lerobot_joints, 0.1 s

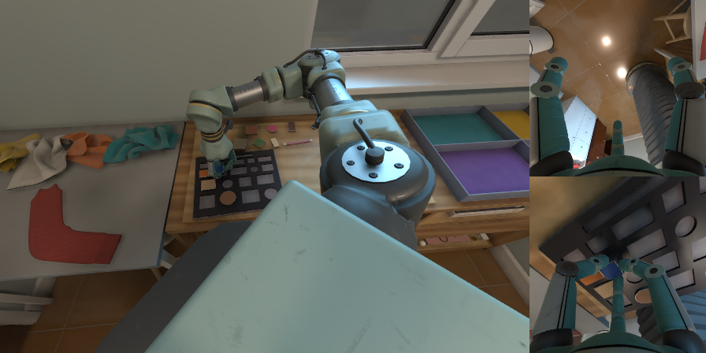R joints 72 58 -88 113 -134 98 41, 429 -301 48, 0 0 -100, -97 25 0, 22, tips 0 -23 147, 8 5 146, -20 12 147. L joints 131 70 -111 86 -131 139 -83, 426 511 342, -1 0 -100, 70 -71 0, 142, tips 0 82 147, 71 -41 147, -71 -41 147. Torso joints 355. Base. Head -53 55. Camera 68 -56 598, 34 -45 -82, -80 -60 0
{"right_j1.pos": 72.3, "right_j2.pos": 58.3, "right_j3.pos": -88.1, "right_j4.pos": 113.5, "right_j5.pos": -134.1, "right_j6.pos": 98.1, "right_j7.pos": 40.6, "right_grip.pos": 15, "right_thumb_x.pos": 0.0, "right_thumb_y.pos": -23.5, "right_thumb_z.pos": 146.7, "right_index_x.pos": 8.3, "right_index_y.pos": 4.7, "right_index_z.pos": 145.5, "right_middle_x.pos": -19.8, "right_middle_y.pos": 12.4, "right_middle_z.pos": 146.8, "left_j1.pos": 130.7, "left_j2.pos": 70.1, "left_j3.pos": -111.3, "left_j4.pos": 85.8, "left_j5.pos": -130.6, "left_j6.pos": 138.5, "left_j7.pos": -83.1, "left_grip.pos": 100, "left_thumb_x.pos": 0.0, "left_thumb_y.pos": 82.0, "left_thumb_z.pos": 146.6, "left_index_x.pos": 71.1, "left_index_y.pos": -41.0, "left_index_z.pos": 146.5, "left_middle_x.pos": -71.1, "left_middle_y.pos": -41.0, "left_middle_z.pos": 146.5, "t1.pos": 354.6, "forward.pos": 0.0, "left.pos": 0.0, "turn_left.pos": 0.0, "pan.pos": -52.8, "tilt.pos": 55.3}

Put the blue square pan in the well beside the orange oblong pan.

{"right_j1.pos": 71.9, "right_j2.pos": 58.9, "right_j3.pos": -87.7, "right_j4.pos": 113.6, "right_j5.pos": -133.7, "right_j6.pos": 97.3, "right_j7.pos": 40.4, "right_grip.pos": 5, "right_thumb_x.pos": 0.0, "right_thumb_y.pos": -15.3, "right_thumb_z.pos": 143.6, "right_index_x.pos": 1.0, "right_index_y.pos": 1.0, "right_index_z.pos": 141.6, "right_middle_x.pos": -10.5, "right_middle_y.pos": 4.2, "right_middle_z.pos": 142.1, "left_j1.pos": 130.7, "left_j2.pos": 70.1, "left_j3.pos": -111.3, "left_j4.pos": 85.8, "left_j5.pos": -130.6, "left_j6.pos": 138.5, "left_j7.pos": -83.1, "left_grip.pos": 100, "left_thumb_x.pos": 0.0, "left_thumb_y.pos": 82.0, "left_thumb_z.pos": 146.6, "left_index_x.pos": 71.1, "left_index_y.pos": -41.0, "left_index_z.pos": 146.5, "left_middle_x.pos": -71.1, "left_middle_y.pos": -41.0, "left_middle_z.pos": 146.5, "t1.pos": 354.6, "forward.pos": 0.1, "left.pos": -0.1, "turn_left.pos": 0.0, "pan.pos": -52.8, "tilt.pos": 55.3}
